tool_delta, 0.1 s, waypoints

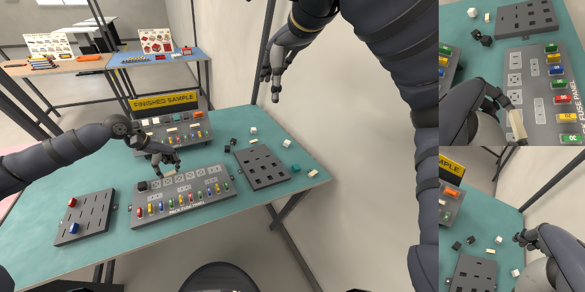R 124 153 363, 0 100 0, 0 0 100, 96, tips 15 -12 123, 21 106 124, 4 106 125, -13 107 122, -28 104 102. L -186 452 316, 7 92 -37, -76 -19 -62, 27, tips 15 -18 124, 16 -74 125, 6 -45 62, -10 -43 56, -22 -41 51. Base. Head 0 45. Camera 552, 0 71 71, 100 0 0

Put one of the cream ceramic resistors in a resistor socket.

R500500500t500500500 L502526507499517516484t501485498i501514497m500500500r501500500l500500500 B500500500 E499500
